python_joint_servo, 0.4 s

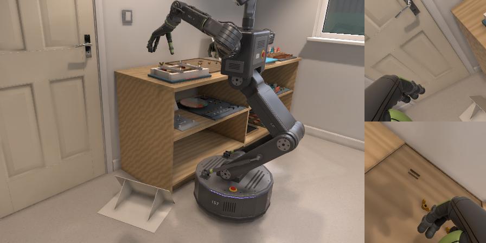R joints 125 89 -119 108 75 -62 33, 452 -455 921, 1 4 -100, 99 -17 0, 30, tips 15 24 124, 23 69 125, 6 69 125, -10 40 66, -21 39 60. L joints 67 121 -38 125 110 -72 14, 282 431 1057, 0 0 -100, -100 0 0, 96, tips 15 12 123, 21 -106 124, 4 -106 125, -13 -107 122, -28 -104 102. Torso joints 323. Base. Camera -586 1580 1254, 50 -78 -37, -83 -55 3
right.servo_j([2.186, 1.557, -2.081, 1.890, 1.310, -1.089, 0.580])
right.gripper.move(0.030)
right.move_thumb(0.015, 0.024, 0.124)
right.move_index(0.023, 0.069, 0.125)
right.move_middle(0.006, 0.069, 0.125)
right.move_ring(-0.010, 0.040, 0.066)
right.move_little(-0.021, 0.039, 0.060)
left.servo_j([1.167, 2.109, -0.669, 2.189, 1.914, -1.251, 0.252])
left.gripper.move(0.096)
left.move_thumb(0.015, 0.012, 0.123)
left.move_index(0.021, -0.106, 0.124)
left.move_middle(0.004, -0.106, 0.125)
left.move_ring(-0.013, -0.107, 0.122)
left.move_little(-0.028, -0.104, 0.102)
torso.move(0.323)
base.move(0.000, 0.000, 0.000)

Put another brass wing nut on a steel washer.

right.servo_j([2.200, 1.682, -2.059, 1.687, 1.410, -1.080, 0.217])
right.move_thumb(0.015, 0.025, 0.124)
right.move_little(-0.022, 0.039, 0.059)
left.servo_j([1.167, 2.109, -0.670, 2.190, 1.913, -1.251, 0.252])
